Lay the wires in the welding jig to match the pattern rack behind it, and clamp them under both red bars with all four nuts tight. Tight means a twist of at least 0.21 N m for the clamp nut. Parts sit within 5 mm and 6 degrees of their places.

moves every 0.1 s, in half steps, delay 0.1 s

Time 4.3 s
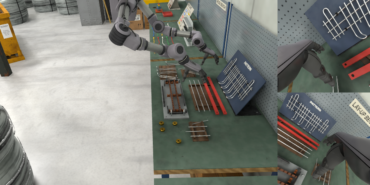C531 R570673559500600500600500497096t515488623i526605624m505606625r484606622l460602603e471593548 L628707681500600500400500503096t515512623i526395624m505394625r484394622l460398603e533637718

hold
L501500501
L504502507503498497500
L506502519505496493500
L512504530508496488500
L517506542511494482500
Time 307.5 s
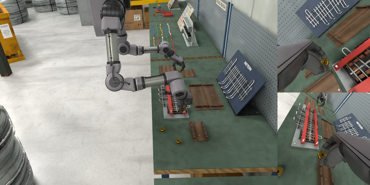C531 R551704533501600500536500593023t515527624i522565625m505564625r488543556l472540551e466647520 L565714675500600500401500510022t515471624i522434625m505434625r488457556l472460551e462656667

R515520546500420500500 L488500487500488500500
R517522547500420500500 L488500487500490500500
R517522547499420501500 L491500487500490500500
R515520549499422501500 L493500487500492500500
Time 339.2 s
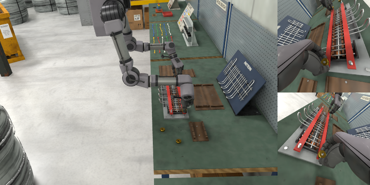C531 R558722554499600500539501592023t514529624i522567626m505566625r489540561l473537556e475654545 L561723671500600501469499595022t516473624i522435625m505435625r489460561l473462556e480654682

R499500501500610497500r500501497l500500498 L504498502499608501500r500500497l500500498
R499500501500608497500 L503498500499608501500
R499500501499606499500r500501498l500501498 L504498499500608500500r500499497l500499498
R500500500499604499500 L504498499501604501500
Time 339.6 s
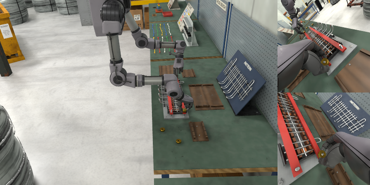C531 R557722554499600500593501537023t515529624i522567625m505565625r488541558l473537554e459656557 L561723671501600500546500589022t516472624i522435625m505435625r489460558l473462553e502648677

R500500500499598499500t502511497i499494498m500496498r500501499 L503498497501598501500t500489497i499507498m500504498
R501498501499560499500t501504499i500498499m500498499r500501500l500499500 L503496497501562501500t500496499i500503499m500502499r500500501
R501496501499516499500t499500500i500501500m500501500r500500501l500499501 L503496497501518501500t500501500i500499500m500499500r500501502l500501501
R500496500499466499500r500499501 L503494497501466501500
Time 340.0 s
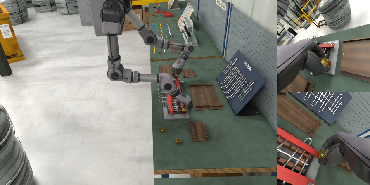C531 R557722554500600500600500493025t514527624i522568625m505566625r488542558l473537553e456656568 L561723671500600500580500560024t516474624i522434625m505435625r488459558l473462553e513642670

R500494500499428499500t501500500i500501500m500501500 L501492499500426500500i500499500m500499500
R500494500500408500500t501500500i500501500m500501500 L499494501500406500500t500501500m500499500
R500496500501402501500t500498500i500503500m500503500 L499498501500402500500t500502500i500498500m500497500
R501496499501402501500t500494499i500505500m500506500r500500502l500500502 L500500500497404500500t500505500i501495500m500495500r500500502l500500502
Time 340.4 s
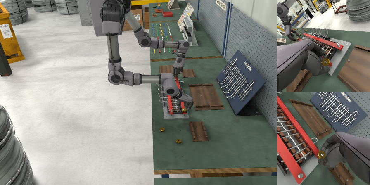C531 R557721554500600499586500551027t515526624i522569625m505567625r488541558l473537554e461656554 L562721671500600501531499595027t516475624i522432626m505433625r489460559l473462553e498649679

R501498499501402501500t500495500i500504500m500505500r500499505l500500504 L499500501497404500500i501495500r500500504l500500504
R500500500503402500500i500501500r500499506l500500504 L497500503500402500500i500497500m500497501r500500505l500500504
R500500500503404500500l500500503 L497500500499402499500t500501500r500500505l500500504
R500498497501402501500r500500503l500500502 L499500499499402499500
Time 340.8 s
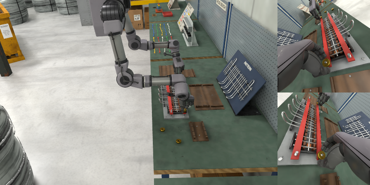C531 R558721554501600500532500595037t515521624i523573625m505572625r489540564l473537558e476654545 L562721670499600500461499592036t515479624i523427626m505428625r489460564l473463558e478655682

R500498500500402503500 L499500501500402497500m500499500r500500502
R503500500500404503500 L500502500500404497500
R501502501500402503500t500502500i500499500m500499500r500500501 L497504500501404499500t500499500i500502500m500502500r500500501
R500502500500402503500t500505500i500495500m500496500 L500504500501404499500t500495500i499505500m500506500
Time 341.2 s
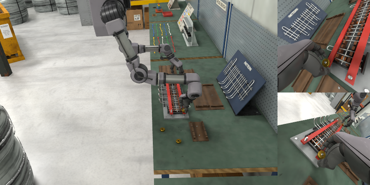C531 R558722554501600500461500592036t515521624i523572625m505572625r489540566l473537559e497649550 L561722671499600500410499545036t515479624i523428626m505428626r489460566l473463559e463656672

R500502503500406503500t500505500 L500506497501406499500i499506500
R500502503499434501500t500505500i500495500m500496500 L497506497501434499500i499506500m500506500
R499502501499468501500t500505500i500499500m500496500 L500502497501470499500t500496500i499506500m500506500
Rt500504500i500501500m500496500 L499502501501492499500t499500500i499506500m500501500
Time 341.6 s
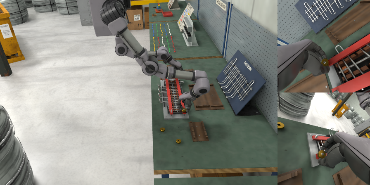C531 R558722554500600501424500564026t515527625i522568626m505568625r489540566l473537559e508644557 L562722670500600499400500499025t515474624i522434626m505434626r489460566l473463559e460656661

Rt500502499i500498499m500501500 Lt500498500i500502499m500502499
Rt501506498i500494499m500498499r500500499l500501499 Lt500492498i500503498m500504498r500500498l500500499
Rt501510497i499493499m500496498r500500497l500500497 Lt501486496i500506497m500507497r500500497l500500497
Ri500495499 Lt501491498i500505499m500505498
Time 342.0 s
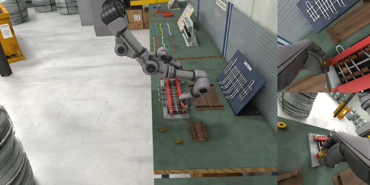C531 R558722554500600500423500564024t515528624i522567625m505567625r489540565l473538558e508643557 L562722670500600500400500498023t515473624i522435625m505435625r489460565l473462558e460656660

Ri500495499m500496499r500500497l500500498 Lr500500497
Rr500500497l500500498 Lr500500497l500500498
R499502501t501510498m500496499l500500498 L499502501i500506498l500500498
Ri500494499r500500497l500500498 Lt501491498r500500497l500500498
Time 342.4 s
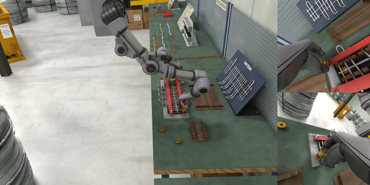C531 R558722554500600500423500564024t515528624i522567625m505567625r489540561l473537555e509643557 L562722670500600500400500498023t515473624i522435625m505435625r489460561l473462555e459656660

Rr500501497l500501498 Lm500505498l500499498
Rt501511497l500501498 Lt501490498r500499497l500499498
Rm500495498r500501497l500501498 Lt501488497i499507499m500506498l500499498
R499502501500510500500r500501498 L496502501501508501500r500499498l500499498
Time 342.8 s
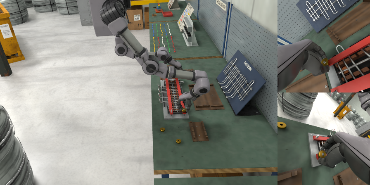C531 R558722554500600500423500564024t515528624i522567626m505567625r488541558l473538553e508643557 L562722670500600500400500498023t515473624i522435625m505435625r488459558l473462553e459656661

R499502501500530500500t501512497l500501499 L497502503501530501500i499507498r500499498
R499502501500556500500t501513497i500493498r500501499 L497502503500556500500l500499499
R499502501500584500500m500494498r500501499l500501499 L497502503500584500500
R499502501501600499500r500501499l500501499 L499502501499600501500
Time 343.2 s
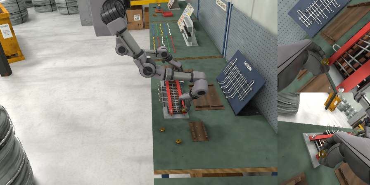C531 R558722554499600499454500589023t514529624i522567625m505567624r488542556l472539551e500648552 L561723671500600501407500536022t516472624i522435625m505435625r488458556l472460551e462656670

R499502501501604499500t502513496 L499502501499604501500
R499502501501608499500 L499502501499608501500r500499500
R499500501501606499500 L499502501499608501500
R499500501501608499500 L500502503499608501500
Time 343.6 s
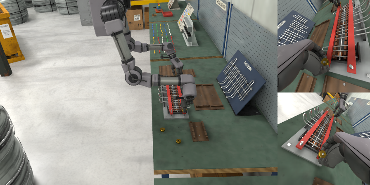C531 R557723554499600499528501596023t514528624i522566625m505566624r488543556l472540551e478654545 L561723671500600501459499591022t516473624i522435625m505435625r488458556l472460551e477655682

R500502500500608497500 L500502503499606501500
R500502500500608497500 L500500503499608501500
R500500500500608497500 L501502501501608501500
R500500500499606499500 L501502501501608501500
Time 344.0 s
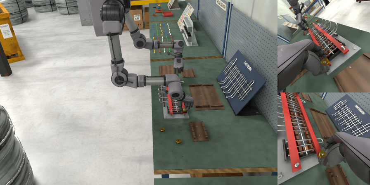C531 R557723554499600501588501548023t514529624i522567625m505566624r488543556l472540551e461656554 L561723671501600500534500594022t516472624i522435625m505435625r488457556l472460551e499649679

R500500500499606499500 L500500500501606501500
R501500501497586497500t502508498i500496499m500497499 L500500500501588501500t500493498i500505499m500504499
R501498501497544497500t500501500i500499500m500499500 L501498499501546501500t500499500i500501500m500501500
R500496500499498499500t500499500i500501500m500501500 L501498499501498501500t500501500i500499500m500499500
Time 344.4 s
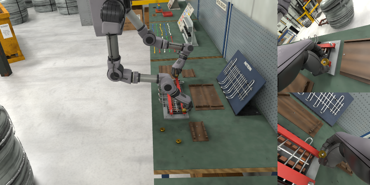C531 R557723555500600501600500493024t514528624i522567625m505566625r488543556l472540551e456656569 L561723671500600500580500559023t516473624i522435625m505435625r488457556l472460551e512642670

R501496499497450500500 L500496500501448501500i500499500
R501494499499416501500t500499500i500501500m500501500 L500494500500416500500i500499500m500499500
R500494500500402500500i500501500m500501500 L499496501500402500500t500501500i500499500m500499500
R500496500501402499500t500497500i500504500m500504500 L500498500499402499500t500504500i500496500m500496500
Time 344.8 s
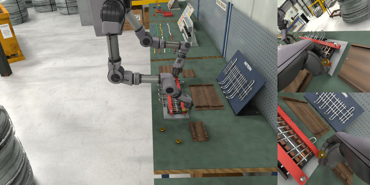C531 R557722554500600499591500542027t514526624i522569625m505568625r488543556l472540551e459656557 L561722671500600501540499591027t516475624i522433625m505433626r488457556l472460551e501648677

R501498499503404500500 L500498500499404499500m500496500
R501498499501404501500t500497500r500500501l500500501 L500498500499404499500
R501498499501402501500t500498500r500499505l500499504 L500500500499402499500t500501500i500498500m500497500r500502505l500501504
R500498500501402501500t501498500m500501500l501497505 L500500500499402499500r500501505
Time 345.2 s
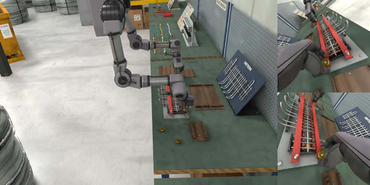C531 R557722554501600499541501591034t514523624i523572625m505571625r488542557l472540552e473655546 L561722671499600501471499596034t516478624i523429625m505429626r488458557l472461552e481654683

R501498499501402501500m500501501r500499505l501498506 L500500500499402499500r500501505l500501505
R503500500501402501500r500499505l500499505 L499500499500402497500r500501505l500501504
R503500500500404503500r500499505 L499500499500404497500r500501505l500501504
R501502501500404503500t500502500i500497500m500498500r500499504l500500502 L501502499500404497500t500498500i500503500m500503500r500501504
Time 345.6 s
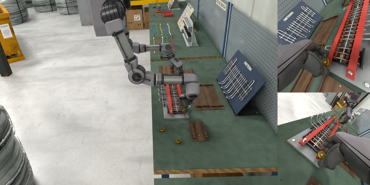C531 R558722554501600500472500596036t515522624i523572625m505572625r489541564l473538559e494650548 L561722671499600500416499554036t515478624i523428625m505428626r489460564l473462558e465656675

R501502501499402501500t500504500i500495500m500495500 L501504499500402497500t500496500i500505500m500506500
R501502501499414501500i500495500m500495500 L500504497501414499500i500505500
R499502501500448503500t500504500i499495500m500495500 L500504497501450499500t499497501i500505500m500506500
R499502501499488501500i500499500m500495500 L501502499503490497500t499497501i500501500m500501500
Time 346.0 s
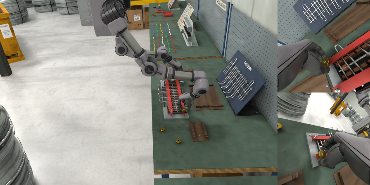C531 R558722554500600501424500565027t515526624i522568626m505567626r489540566l473537559e508644557 L561723671499600499400499500027t515475624i522433626m505433626r489460566l473462559e460656661

R499502501499524501500t500503501m500497500 L499502501501524499500t500496500i500499500
R500502500499554501500t500501500i500497499m500499499 L497502500500552500500t500497499i500502499m500502499
R500502500499580501500t501506499i500494499m500497499r500500499l500500499 L500500500500580500500t501493498i499507499m500507498r500500499l500500499
R499502499500598500500t501511496i499492498m500494497r500500497l500500497 L500500500500600500500t501489497i499511498m500509497r500500497l500500497
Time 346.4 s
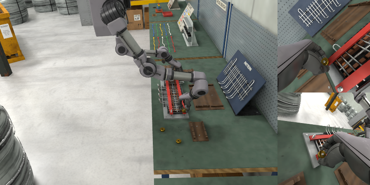C531 R558723554500600499451500587025t515527625i522567625m505566625r489540566l473537559e501647552 L561723671500600500406500534024t515472624i522433625m505434626r489460566l473462559e462656669

R496500498501606499500t502514496i499491498 L500500500500606500500t501487497i499510498m500509497
R499500499501606499500t502514496i499491498m500493498r500500497 L500500500499606501500r500500497
R499500499501608499500r500500497l500500498 L499498501499608501500m500507497r500500497l500500498
R499500499501608499500l500500498 L500498503499608501500i499507498l500500498
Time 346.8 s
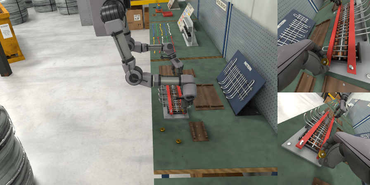C531 R558723554499600500526501597023t515528624i522566625m505564625r489540562l473537556e479654546 L561723671500600501456499590022t515472624i522435626m505436625r489460562l473462556e476655682

R497500500501610499500r500500497l500500498 L501500501499608501500t501487496r500500497l500500498
R497500500500608500500r500501497l500500498 L501500501499608501500r500499497l500499498
R497500500499606499500 L500498500500608503500
R497500500499606499500r500501497l500501498 L500498500500606503500i499508498m500506498r500499498l500499498
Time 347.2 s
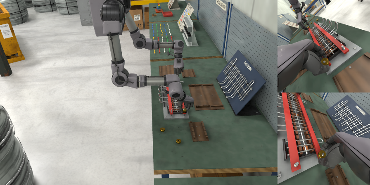C531 R558723554499600500587501550023t515528624i522566626m505564625r488541558l473538554e461656554 L561723671501600500533500594022t516472624i522434626m505436625r488459558l473462553e499649679

R497500500499606499500 L500498500501604501500
R499500501499588499500t502509498i500494498m500496498r500500499 L500498500501590501500t500492498i500505499m500504499
R499498501499548499500t500502500i500499500m500499500r500500501l500499501 L500496500501550501500t500498500i500501500m500501500l500500501
R499496501497502500500t500499500i500501500m500501500r500500502 L500496500501502501500t500501500i500499500m500499500r500500501
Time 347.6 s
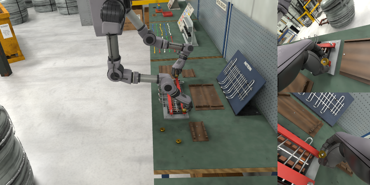C531 R558723554500600501600500493024t515527624i522566626m505565625r488542557l473538553e456656568 L562723671500600500580500560023t516473624i522434626m505435626r488459557l473461552e513642670

R500496500497454500500 L499494499501452501500
R500494500500420500500t500499500i500501500m500501500 L500494500500420500500t500500499i500499500
R499494499500406500500t500499500 L499496501500406500500t500501500i500499500m500499500
R500496500500400500500t500497500i500504500m500504500 L500496500500402500500t500503500i500496500m500496500
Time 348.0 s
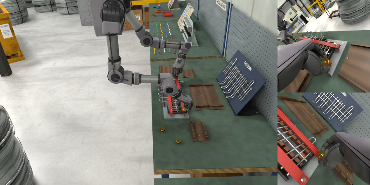C531 R557722554500600499592500540027t515526624i522569626m505567626r488542558l473537553e459656557 L561722671500600501543499590027t515474624i522433626m505433626r488459558l473461553e502648677

R500498500501400501500t500495500i501506499m500507499r500499503l500500502 L500498500499402499500t500505500i501495499m500493499r500501503l500501502
R500498500503404500500t500497500i500505499m500507499r500499505l500500504 L499500499499402499500t500504500m500495499r500501505l500501504
R501498499503404500500t500498500i500502500m500503500r500499505l500500504 L497500500499402499500t500502500i500498500r500501506l500501505
R501500499501402501500i500499500r500499504l500500504 L499500499499402499500
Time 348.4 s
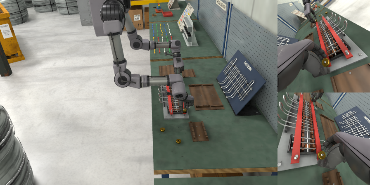C531 R557722554501600499542500591037t515522624i523574625m505574625r489540563l473537557e473655546 L561722671499600501473499596036t515479624i523428625m505427625r489460563l473462557e481654682

R501500499500404503500m500499500r500500503 L500500500497404497500r500500503l500500502
R501500501500404503500r500500502 L500500500499402499500m500500501l500500501
R501500501500402503500 L499502499500402497500l500500501
R501500501500400503500t500502500i500498500m500497500 L500502497500400497500t500498501i500503500m500501501
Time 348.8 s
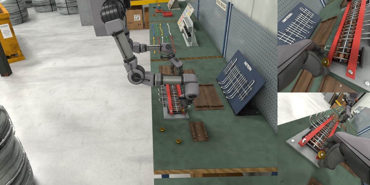C531 R558722554501600500474500596036t515521624i523572625m505573625r489540566l473537559e493650549 L561722671499600500417499555037t515479624i523428626m505427625r489460566l473462559e465656675

R500502500500402503500t500505500i500496500m500495500 L500504497501402499500t500496500i499506500m500505500
R499504501500412503500i500496500m500495500 L500504500501412499500t500495500m500506500
R501502501499446501500t500504500i500496500m500495500 L500502497503446497500t500495500i499506500m500506500
R500502503499476501500t500504500i500496500m500495500 L499502499501478499500t500496500i500500499m500506500
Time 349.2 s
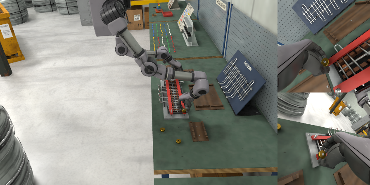C531 R558723554500600501425500566027t515526624i522569625m505567625r489540566l473537559e508644556 L561723671500600499400500500027t515474624i522433626m505433626r489460566l473462559e460656661

Ri500501500m500495500 L499504499501494499500t500496500m500506500
Rt500501500i500499500m500499500 L500502500t500499499i500503499m500502499
Rt501507498i500497499m500498498r500500499l500500499 Lt500493498i499506499m500503498r500500499l500500499
Rt501510497i500494499m500496498r500500497l500500497 Lt501488497i499509499m500506497r500500497l500500497
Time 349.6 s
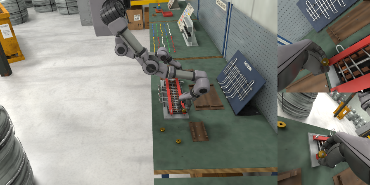C531 R558723555500600500423500564025t515527624i522568625m505565625r489540566l473537559e509643557 L561723671500600500400500498024t515473624i522434625m505434626r489460566l473462559e459656660

R499500499500506500500t501506499i500497500m500498499 L499502499500506500500t501487497
R499500499500526500500t501506498i500497499m500497499r500500497 L497500500500526500500t501490498i500506499m500505498r500500497
R499500499500552500500t501508498i500496499m500496499r500500497l500500498 L499500501500552500500r500500497l500500498
R499502499500578500500t501510497m500495498l500500498 L499502501500578503500l500500498
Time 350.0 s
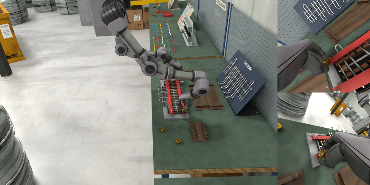C531 R558723554500600500436500577024t514528624i522567625m505565625r489540562l473537556e505645554 L561723671500600500401500516023t516472624i522434626m505435625r489460562l473462556e460656665

R499500499500590500500t502511498i500495499r500500497l500500498 L500502500499590501500t500489497i499507498m500506498r500500497l500500498
R497500500500570500500t503512497i500494499m500494498r500501497l500501498 L499500499499570499500t500487497i499508498r500499497l500500498
R497500500503546500500l500501498 L497500500499548499500t500486496i499508498m500506498l500499498
R496500498503538500500r500501498l500501498 L499500501499538501500r500499498l500499498
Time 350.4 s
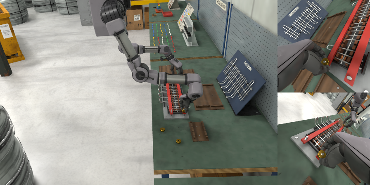C531 R558723554500600500482500598022t513528624i522567625m505564625r488541558l473538553e492650548 L561723671501600500422500563023t516472624i522434625m505435625r488459558l473462554e466656676

R497500500500538500500t505512497r500501498l500501498 L500500500499536501500r500499498l500499498
R497500500500536500500 L500500500500536500500
R497500500500544500500 L500500500500544500500
R496502501500570500500 L499500499500570503500i499509498r500499499l500499499
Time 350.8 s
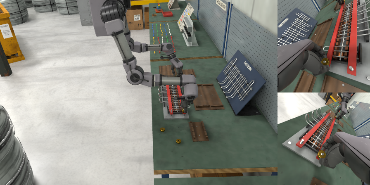C531 R558723554500600500510500599022t513528624i522567625m505564625r488542556l473539551e484653546 L561723671501600500443500582023t516472624i522434626m505435625r488458556l473461552e472655681

R496502501500596500500m500496498r500501499l500501499 L500502500500594503500
R494500500501606499500 L500500500500606500500
R494500503501608499500 L499500501500606500500
R494502503499608499500t507512497i499493498 L500500500501606501500
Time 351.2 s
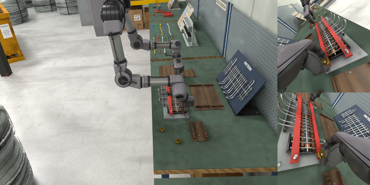C531 R558723554499600500575500567023t513528624i522567626m505565625r488543555l472540551e465656550 L561723671501600500513500599022t517472624i522434626m505436625r488457556l472460551e493651681

R499500501499598499500 L500500500500598503500t498487496l500499500
R498500504500574497500 L499498501500574503500
R500500503499548499500 L497498500501546501500t496487496m500504498
R500500500499536499500 L503498497501536499500
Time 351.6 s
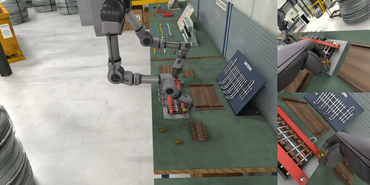C531 R557723554500600501598500518023t515528624i522567625m505565625r488543555l472540551e457656562 L561723671500600499562501578022t518472624i522436625m505435625r488457556l472459551e507645674

R501500501499534499500 L503500497501534499500
R500500500500496500500 L500500500500496500500
hold
hold
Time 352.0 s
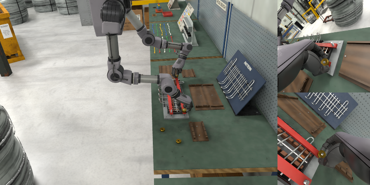C531 R557723554500600501599500514022t516528624i522567625m505564624r488543555l472540551e457656563 L561723671500600499566501575022t514473624i522436625m505435625r488457556l472459551e509644674

Rt502512497m500497499
hold
Rt501510498i499495499 Lt500489498i500505499m500505499
R501498501500498500500t501504499i500498499m500499499 L500498500500496500500t500496499i500502499m500502499
R501498501500494500500t501500500i500501500m500501500 L500498500500494500500t500501500i500499500m500499500
R501496501500492500500t501499500 L500498500500494500500
